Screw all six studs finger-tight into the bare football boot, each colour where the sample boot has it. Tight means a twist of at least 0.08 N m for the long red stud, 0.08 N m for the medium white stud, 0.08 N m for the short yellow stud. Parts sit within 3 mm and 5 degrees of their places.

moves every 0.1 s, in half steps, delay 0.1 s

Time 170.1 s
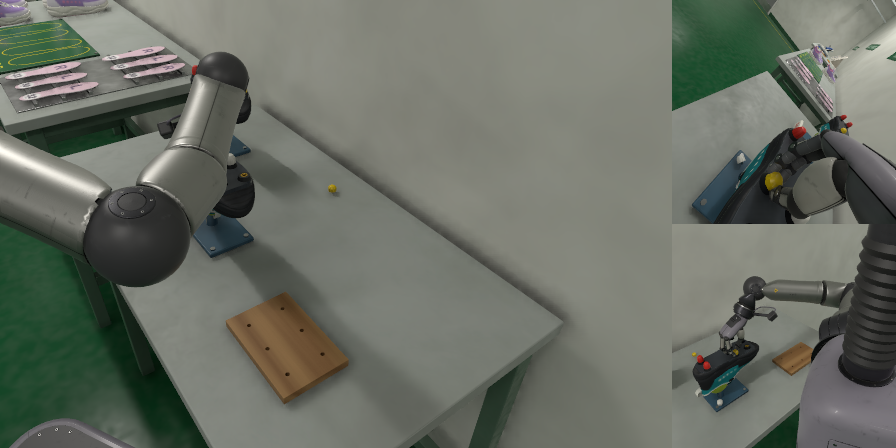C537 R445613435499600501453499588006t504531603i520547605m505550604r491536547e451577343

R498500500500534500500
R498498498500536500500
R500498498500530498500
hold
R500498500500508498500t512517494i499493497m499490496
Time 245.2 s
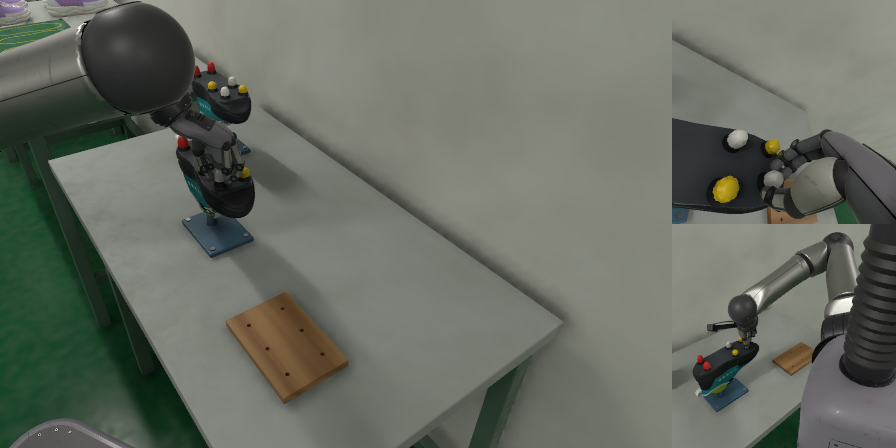C537 R452612425500600500600500493013t512526605i520552605m505551605r492534556e454543360

Rt500502500i500499500m500499500
Rt501510497i499498499m500498498r500500499
R498500502500512500500t502517495i499495498m500495497r500500497
R500498500500556500500t502519493i499493497m500493496
R502498500500600500500t502517494r500500498
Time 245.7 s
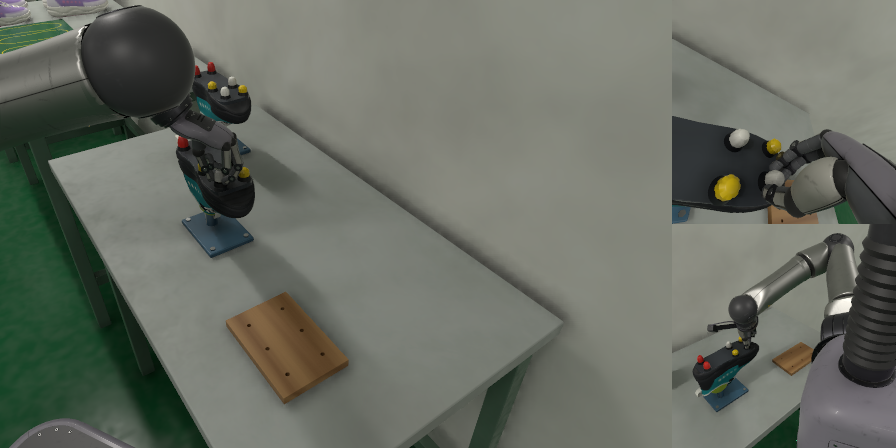C537 R452612425499600500598501483010t512528604i520551605m506549605r492534553e454541363

R500498502500632498500i499493498m499493497r500500498
R500498502500642498500r500500498
R500498502500644498500t504518494r500500498
R500498502500644500500
R500498500500644500500t506518494r500500498
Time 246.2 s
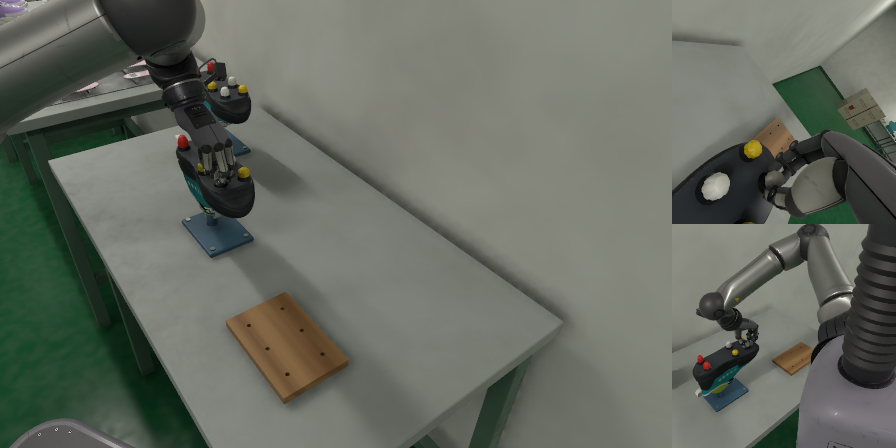C537 R452612425500600500544500410009t510528604i520550605m505549604r492534551e452537381

R500498500500646500500
R500498500500646500500
R500498500500646500500r500501498
R502498498500644500500
R502498498500644500500e517538419
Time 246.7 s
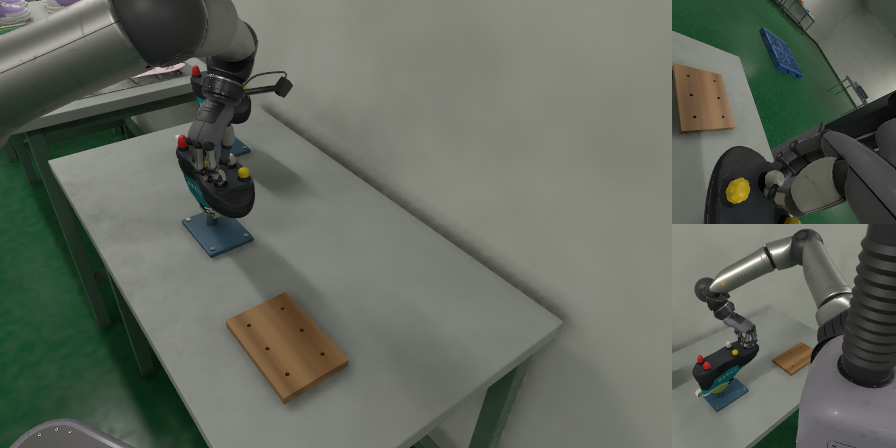C537 R452612427500600501430501428009t511528604i520551605m505549604r492535548e454541378

R502498498500646500500
R499498496500642502500i498492497r500501499
R499498496500626502500
R498498498500608502500
R494500501500600502500e484666409
